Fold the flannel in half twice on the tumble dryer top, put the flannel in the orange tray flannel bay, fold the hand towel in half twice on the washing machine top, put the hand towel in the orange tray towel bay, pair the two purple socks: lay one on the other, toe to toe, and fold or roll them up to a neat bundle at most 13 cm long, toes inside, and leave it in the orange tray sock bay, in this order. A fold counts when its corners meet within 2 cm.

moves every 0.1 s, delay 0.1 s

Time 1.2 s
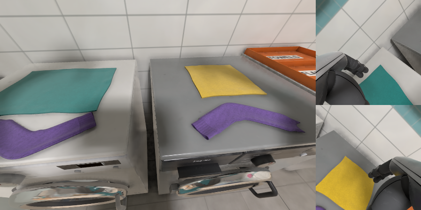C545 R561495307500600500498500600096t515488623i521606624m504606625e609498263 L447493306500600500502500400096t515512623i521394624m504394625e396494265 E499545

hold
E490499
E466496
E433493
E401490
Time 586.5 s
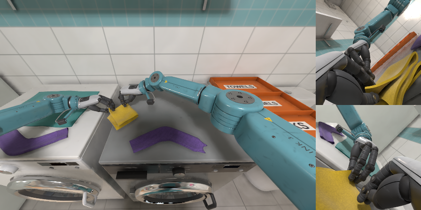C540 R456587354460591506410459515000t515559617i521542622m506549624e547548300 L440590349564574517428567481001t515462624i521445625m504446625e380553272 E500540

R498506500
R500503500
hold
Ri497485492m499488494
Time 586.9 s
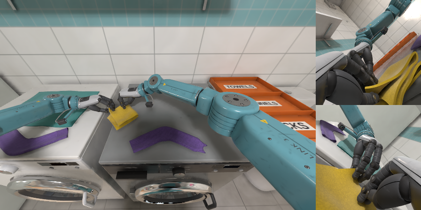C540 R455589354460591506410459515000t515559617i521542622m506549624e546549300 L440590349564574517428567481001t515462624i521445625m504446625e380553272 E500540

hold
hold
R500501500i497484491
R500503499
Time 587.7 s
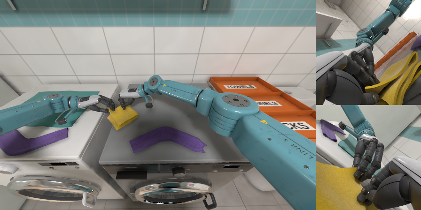C540 R455591354460591506410459515000t514559617i521543623m504549625e546549300 L440590349564574517428567481001t515462624i521445625m504446625e380553272 E500540

R500503500
R500503500
hold
hold
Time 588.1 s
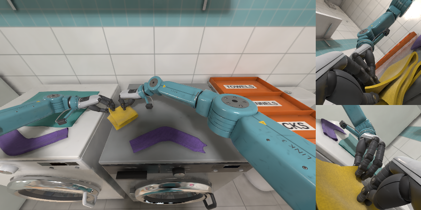C540 R455592354460591506410459515000t514559617i521543623m504549625e546550300 L440590349564574517428567481001t515462624i521445625m504446625e380553272 E500540

hold
L500500501500501500500
L499500501t501496499i500501499m500500499
R500501500 L498501502t501503500i500495500m500494500
L497501503t500509500i500491500m500490500
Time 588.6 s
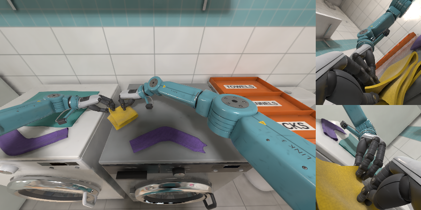C540 R455592354460591506410459515000t514559617i521542623m504549625e546550299 L440590349565574517428567482002t515462624i521444625m504445625e381553273 E500540

L497501504t500510501i500491501m500490501
L497501504
L497501505i500498500m500498500
L497501504t500501500
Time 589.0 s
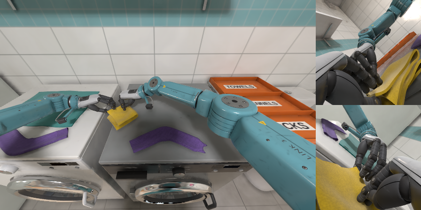C540 R455592354460591506410459515000t514559617i521542623m504548625e546550300 L438591351565574517428567482021t515471624i521435626m504435626e382553274 E500540

L496501503
L495500502
L494500501
L494499501
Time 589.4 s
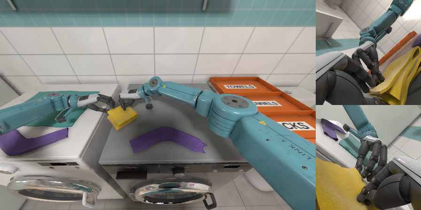C540 R455592354460591506410459515000t514559617i521542623m504548625e546550300 L437591352565574517428567482021t515471624i521435625m504435625e383553275 E500540

L494500501
L495499501
L495500501
L495499501
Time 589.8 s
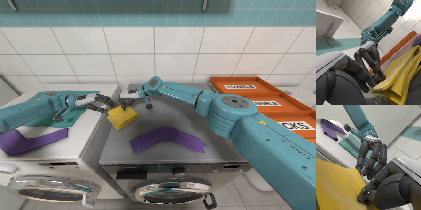C540 R455592354460591506410459515000t514559617i521542623m504548625e546550300 L434590352565574517428567482021t515471624i521435625m504435625e383553275 E500540

hold
L498499500
L498500500
hold
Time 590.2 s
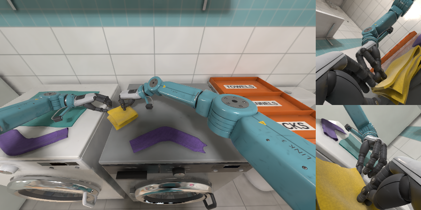C540 R455592354460591506410459515000t514559617i521542623m504548625e546550300 L433590352565574517428567482021t515471624i521435625m504435625e383553275 E500540

hold
hold
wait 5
R501497500
R501493501
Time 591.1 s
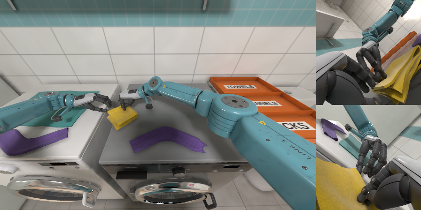C540 R455591354460591506410459515000t514559617i521542623m504548625e546550300 L433590352565574517428567482021t515471624i521435625m504435625e383553275 E500540

R501487502
R503483502
R510483502
R516485502
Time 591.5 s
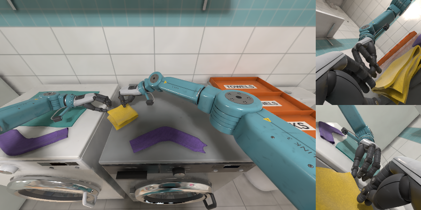C540 R457585355460591507410459515000t514559617i521542623m504549625e548546300 L433590352565574517428567482021t515471624i521435625m504435625e383553275 E500540

R520487501
R522490500t503495503i499499499m501498498
R523491500i499500499
R523491500m501497498
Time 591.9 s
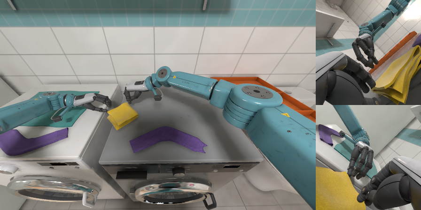C540 R466580355460591507410459515000t513559617i521543623m504550625e558543301 L433590352565574517428567482021t515471624i521435625m504435625e383553275 E500540

R523492500t505513492i498486492m501490494
R523493500
R522493500
R519494500t506511494i499490495m503492496
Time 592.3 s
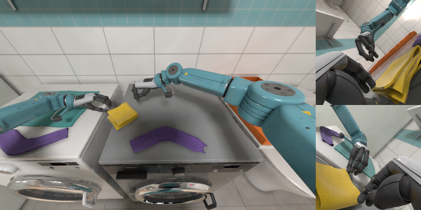C540 R476577355460591507410459515000t512560617i520540621m502548624e567541301 L433590352565574517428567482021t515471624i521435625m504435625e383553275 E500540

R514495500t506510494i499491495
R509496500
R505498500i499489493m501491495
Rt505511493i499488493
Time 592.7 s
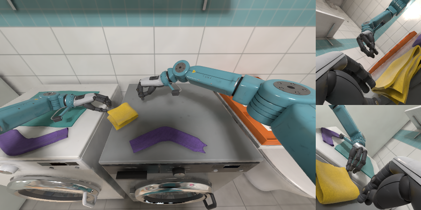C540 R480576355460591507410459515000t513560616i520541621m504549624e571540300 L433590352565574517428567482021t515471624i521435625m504435625e383553275 E500540

hold
Ri499490494m502491495
Rt506511494
Rt506510494
Rt506511493
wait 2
Rt506511494 L502498499500501501500t500506500i500494500m500494500
L503495498499503501500t500511500i500489500m500488500
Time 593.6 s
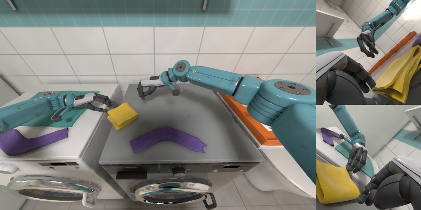C540 R480576355460591506410459515000t513561616i520540621m503549624e571540300 L433590352564575516427566482023t515472624i521434625m504434625e383553275 E500540

L505492497499506501500t500516500i500484500m500484500
L508490496500508502500t500518500i500482500m500482500
Rt506511493 L510492493500510503500t500519500i500482500m500482500
L510495491500512503500t500519500i500482500m500482500
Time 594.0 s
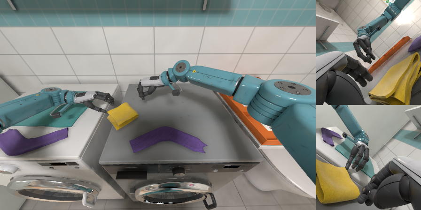C540 R480576355460591506410459515000t513561616i520540621m503549624e571540300 L436587350564577509424564490063t515492625i521414625m504414625e385551278 E500540

L511497490499512502500t501516500i500482500m500482500
L510499490499512502500t500514498i500486499m500486500
L508499491500510502500
L504500494500506502500
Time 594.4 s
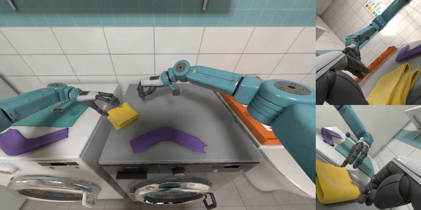C540 R480576355460591506410459515000t513561616i520540621m503549624e571540300 L440586345562579498421562502096t515510624i521394624m504395626e389550282 E500540

L502500497500503501500
hold
hold
L500500500
Li501488494m500486496
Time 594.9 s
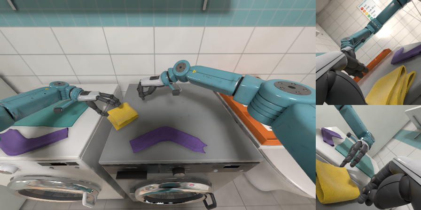C540 R480576355460591506410459515000t513561616i520540621m503549624e571540300 L440586345561579496421561505096t515512623i521394624m504394625e389550282 E500540

hold
Li501488494m500488497
Lm501493499
hold
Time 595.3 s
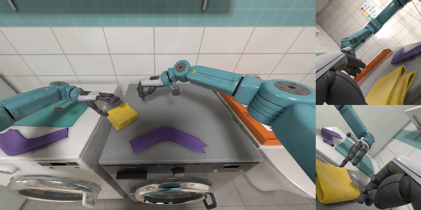C540 R480576355460591506410459515000t513561616i520540621m503549624e571540300 L440586344561579497421561505096t515512623i522381618m504379622e389550282 E500540

hold
Lm500499500
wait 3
L500501500
L500502499
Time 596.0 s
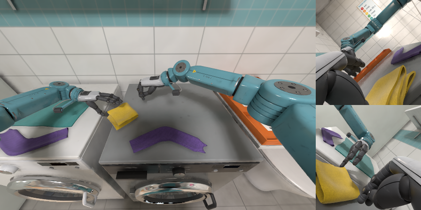C540 R480576355460591506410459515000t513561616i520540621m503549624e571540300 L440586344561579497421561504096t515512623i522380617m504377622e389550282 E500540

L500504499
L500505499
L501506499500500499500
L502506499
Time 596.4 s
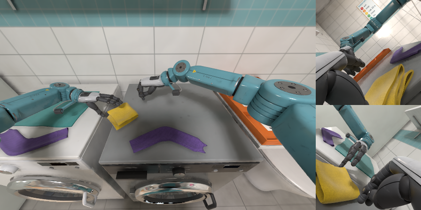C540 R480576355460591506410459515000t513561616i520540621m503549624e571540300 L440588344561579497421561505096t515512623i522380617m504377622e389551282 E500540

L502505499
L502505499
L501505499
L502506500
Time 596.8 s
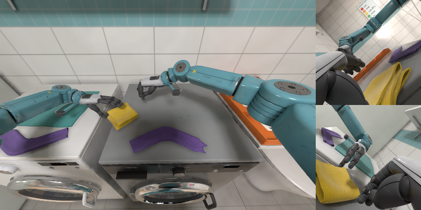C540 R480576355460591506410459515000t513561616i520540621m503549624e571540300 L441590344562579497421562504096t515512623i522380617m504377622e389552282 E500540

L503505500
L503505500
L503505499
L503505500
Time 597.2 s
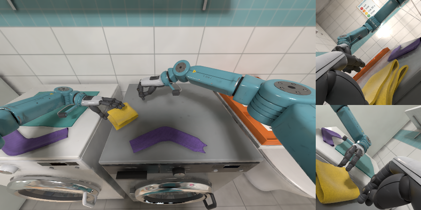C540 R480576355460591506410459515000t513561616i520540621m503549624e571540300 L442592344562579497421562505096t515512623i522380617m504377622e390553282 E500540

L503505500
L503505500
L504504499
L504504499
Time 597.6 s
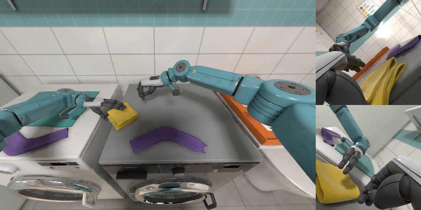C540 R480576355460591506410459515000t513561616i520540621m503549624e571540300 L444594343562579497421562504096t515512623i522380617m504377622e390554282 E500540

L504504500
L504504500
L504504500
L504504500
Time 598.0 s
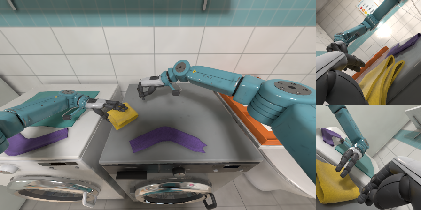C540 R480576355460591506410459515000t513561616i520540621m503549624e571540300 L445596343562579496421562504096t515512623i522380617m504377622e391555283 E500540

L505504500
L504503500
L503503500
hold
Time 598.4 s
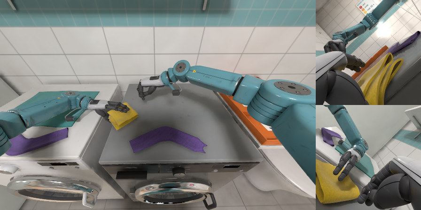C540 R480576355460591506410459515000t513561616i520540621m503549624e571540300 L447598343562579497421562505096t515512623i522380617m504377622e391556283 E500540

hold
hold
L499499500
L497498500
L496496500
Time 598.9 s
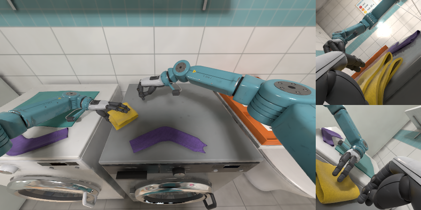C540 R480576355460591506410459515000t513561616i520540621m503549624e571540300 L447598343562579497421562505096t515512623i522380617m504377622e391556283 E500540

L496495500e499494501
L497493500500500499500
L496492500
L496492500500500498500
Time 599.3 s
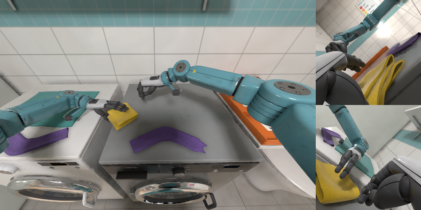C540 R480576355460591506410459515000t513561616i520540621m503549624e571540300 L446595343562578497422562504096t515512623i522380617m504377622e391554283 E500540

L497491500500500497500
L498491500500500497500
L498492500500501497500
L498492500500501497500
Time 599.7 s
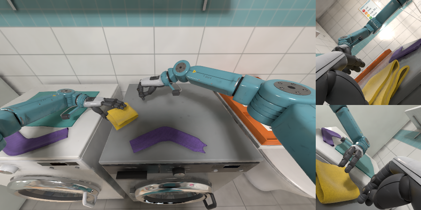C540 R480576355460591506410459515000t513561616i520540621m503549624e571540300 L444592343565576497424565505096t515512623i522380617m504377622e390553283 E500540

L499491500500500496500
L500490500500500496500
L500492500499500496500
L500493500499500497500
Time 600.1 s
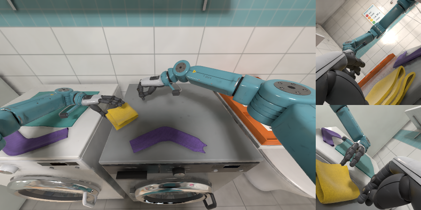C540 R480576355460591506410459515000t513561616i520540621m503549624e571540300 L444588343569572496428569505096t515512623i522380617m504377622e390553282 E500540

L500494500500500497500
L500494500
L501497499500500499500
hold
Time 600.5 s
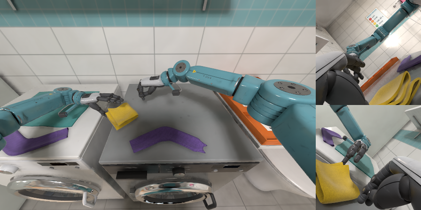C540 R480576355460591506410459515000t513561616i520540621m503549624e571540300 L444585343571570496430572505096t515512623i522380617m504377622e390553282 E500540

L500500500
hold
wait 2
L499501500t500490502i499525508m500523504
L498502500t500484502i499531508m500528504
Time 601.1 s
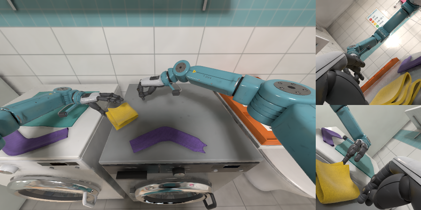C540 R480576355460591506410459515000t513561616i520540621m503549624e571540300 L444585343572570496430572505096t515512623i522381618m504377622e390553282 E500540

L498504501t500485501i499528506m500525502
L497505501t500489500i499516501
L497506501t500492500i500513500m500510500
L497506501t500493500i500512500m500512500
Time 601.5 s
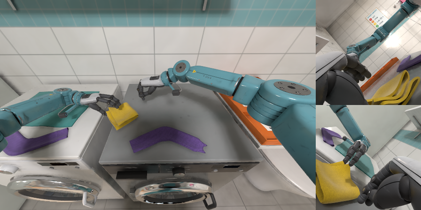C540 R480576355460591506410459515000t513561616i520540621m503549624e571540300 L443587344572570496430572504070t515495625i521414625m504405625e391554283 E500540

L497505501t500492500i500512500m500512500
L496505501t500491500i500505500m500512500
L497505501t500490500i500504500m500512500
L498504501t500499500i500503500m500501500
